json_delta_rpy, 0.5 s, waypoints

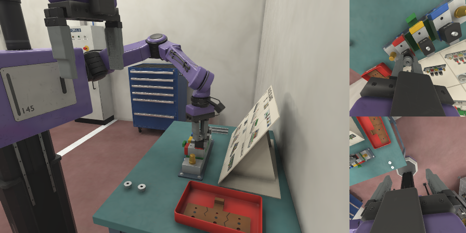R 478 -105 424, 0 0 -100, 0 -100 0, 94. L 518 301 124, 0 0 -100, 56 83 0, 24. Base. Camera 773 -366 468, -44 82 -35, 88 47 -2

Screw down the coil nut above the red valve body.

{"right": {"position": {"x": 0.1, "y": 0.0, "z": 0.0}}, "left": {"position": {"x": 0.1, "y": 0.2, "z": 3.3}, "rotation": {"roll": 0.0, "pitch": 0.1, "yaw": -0.5}, "grip": 0.20}, "base": {"forward": 0.2, "left": -0.1, "turn_left": 0.0}}
